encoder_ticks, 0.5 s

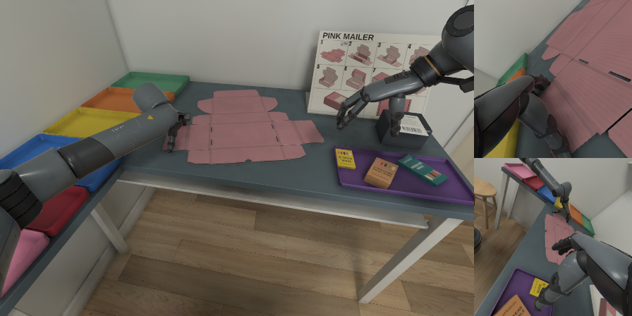R joints 69 63 -41 80 112 -85 -45, 631 -230 941, 0 0 -100, 21 98 0, 96, tips 17 -13 122, 29 106 123, 6 107 125, -18 107 121. L joints 53 56 -51 82 46 -63 43, 729 318 782, 1 9 -100, -99 -10 -2, 96, tips 17 31 110, 31 -123 113, 6 -125 113, -19 -117 115. Torso joints 480. Base. Head 9 41. Camera 132 12 1243, 74 11 -66, 15 -99 0
2834,2769,1576,2962,3317,1078,1539,96,17,-13,122,29,106,123,6,107,125,-18,107,121,2654,2691,1467,2979,2576,1336,2539,96,17,31,110,31,-123,113,6,-125,113,-19,-117,115,480,0,0,2048,2146,2518

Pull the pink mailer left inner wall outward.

2835,2769,1576,2961,3316,1078,1540,96,17,-13,122,29,106,124,6,107,125,-18,107,121,2634,2713,1474,3009,2589,1344,2521,96,17,30,111,31,-121,114,6,-123,113,-19,-117,115,480,0,0,2048,2147,2518
